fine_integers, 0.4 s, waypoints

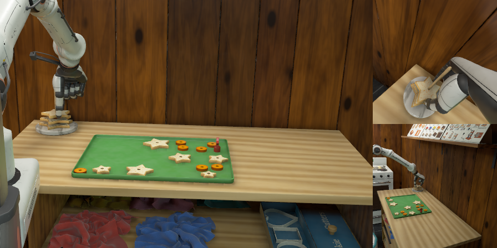R 851 -110 76, 1 13 -99, 100 -5 1, 38, tips 21 22 177, 21 99 178, 9 64 89, -14 61 79, -31 59 72. Base. Camera -947 -254 573, 94 -17 -29, -17 -99 3
85143,-10964,7587,-22132,-20991,-1576,3813,2091,2207,17667,2144,9877,17796,904,6424,8928,-1434,6066,7932,-3108,5927,7229,0,0,0

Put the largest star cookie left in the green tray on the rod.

85132,-10940,7620,-22091,-20926,-1574,9372,2110,-1491,17560,2138,14448,17779,905,6150,10559,-1417,5781,8776,-3123,5766,7967,-23,-1,0
